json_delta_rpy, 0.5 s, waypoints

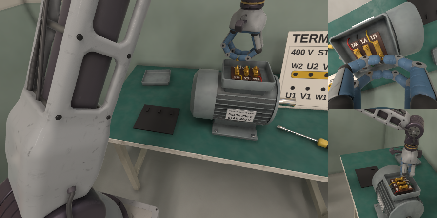R 851 -300 252, -1 0 -100, 34 94 0, 5, tips 19 -11 130, 18 10 130, -18 6 130, -18 -6 130. Base. Camera 275 -215 535, 70 23 -68, 25 -96 -7

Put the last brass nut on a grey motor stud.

{"arm": {"position": {"x": -0.2, "y": -4.3, "z": -4.0}, "rotation": {"roll": -0.1, "pitch": -0.1, "yaw": 0.0}, "grip": 0.00, "thumb": {"thumb_x": 0.0, "thumb_y": 2.2, "thumb_z": -1.6}, "index": {"index_x": 0.0, "index_y": -4.6, "index_z": -2.6}, "middle": {"middle_x": 0.0, "middle_y": -3.3, "middle_z": -1.9}, "ring": {"ring_x": 0.0, "ring_y": 3.3, "ring_z": -2.0}}, "base": {"forward": 0.1, "left": 0.0, "turn_left": 0.0}}
